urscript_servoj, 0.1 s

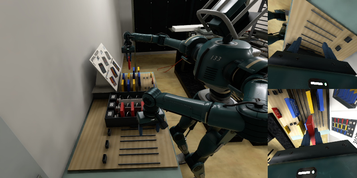R joints 87 75 -75 73 -95 102 -81, 439 -562 214, -1 -1 -100, 98 -22 0, 15. L joints 98 42 -103 95 -84 79 144, 497 186 148, 3 -6 -100, 100 4 3, 72. Torso joints 429. Base. Camera 640 605 678, -16 -82 -55, -97 22 -5
servoj([1.5167, 1.3135, -1.3061, 1.2685, -1.6595, 1.7748, -1.4106]) # right
rq_move(219) # right
servoj([1.7105, 0.7285, -1.7908, 1.6557, -1.4629, 1.3746, 2.5162]) # left
rq_move(87) # left
set_torso([0.429])
set_base([0.000, 0.000, 0.0000])

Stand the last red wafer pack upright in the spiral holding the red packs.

servoj([1.5313, 1.3126, -1.2754, 1.4130, -1.6175, 1.8286, -1.2558]) # right
rq_move(228) # right
rq_move(89) # left
